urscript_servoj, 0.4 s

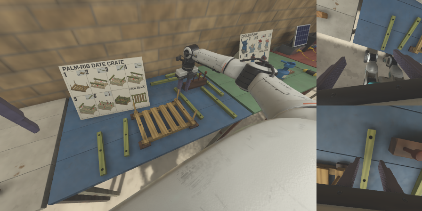R joints 72 50 -72 58 -102 87 9, 554 -455 850, 0 0 -100, -5 -100 0, 51. L joints 119 52 -87 114 -62 106 -94, 361 220 1118, 0 0 -100, 34 -94 0, 128. Torso joints 361. Base. Camera 139 -38 1328, 58 -32 -75, -48 -88 0
servoj([1.2610, 0.8802, -1.2599, 1.0153, -1.7741, 1.5264, 0.1624]) # right
rq_move(154) # right
servoj([2.0812, 0.9136, -1.5214, 1.9905, -1.0874, 1.8469, -1.6431]) # left
rq_move(0) # left
set_torso([0.361])
set_base([0.000, 0.000, 0.0000])

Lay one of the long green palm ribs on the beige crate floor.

servoj([1.2391, 0.9307, -1.2540, 1.1087, -1.7647, 1.5234, 0.2082]) # right
rq_move(178) # right
